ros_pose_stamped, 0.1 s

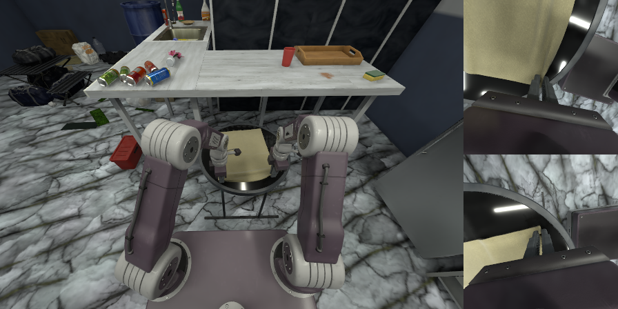R 442 -218 566, 0 0 -100, -100 -10 0, 8. L 416 41 566, 0 0 -100, -100 -9 0, 9. Camera 18 -2 1225, 64 -1 -77, -2 -100 0
right_pose: {position: {x: 0.4425, y: -0.2182, z: 0.5658}, orientation: {x: 0.741, y: -0.671, z: 0.001, w: 0.000}}
right_gripper: {position: 0.0081}
left_pose: {position: {x: 0.4157, y: 0.0409, z: 0.5663}, orientation: {x: 0.739, y: -0.673, z: 0.002, w: 0.001}}
left_gripper: {position: 0.0085}

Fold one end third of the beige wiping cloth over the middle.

right_pose: {position: {x: 0.4385, y: -0.2184, z: 0.5846}, orientation: {x: 0.741, y: -0.672, z: 0.001, w: 0.000}}
right_gripper: {position: 0.0078}
left_pose: {position: {x: 0.4107, y: 0.0406, z: 0.5864}, orientation: {x: 0.739, y: -0.674, z: 0.001, w: 0.001}}
left_gripper: {position: 0.0077}
